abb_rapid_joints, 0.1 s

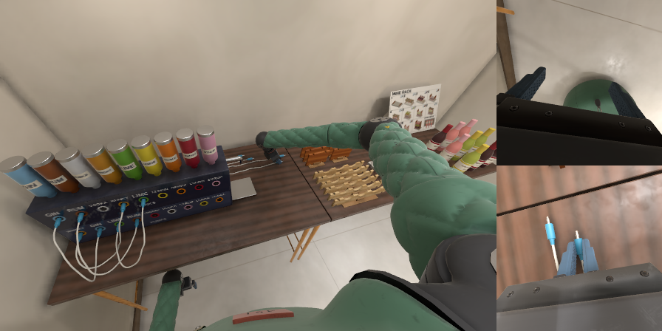R joints 70 40 -102 75 57 -83 136, 849 -418 818, 0 -50 -87, -100 -1 0, 12. L joints -12 5 -6 80 4 -67 6, 440 243 429, 0 0 -100, 0 -100 0, 110. Torso joints 852. Base. Camera 139 -25 1612, 66 -19 -72, -28 -96 0
T_ROB_R: MoveAbsJ [69.9,39.9,-102.1,75.1,56.9,-82.6,136.0], vmax, fine, tool0;
T_ROB_R: g_MoveTo 12.3;
T_ROB_L: MoveAbsJ [-12.2,5.1,-6.4,79.9,3.9,-66.9,5.9], vmax, fine, tool0;
T_ROB_L: g_MoveTo 110.0;
Set_torso [852.5];
Set_base [0.0,0.0,0.0];

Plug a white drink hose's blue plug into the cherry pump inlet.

T_ROB_R: MoveAbsJ [71.5,41.8,-101.6,78.4,56.8,-84.2,136.0], vmax, fine, tool0;
T_ROB_R: g_MoveTo 0.0;
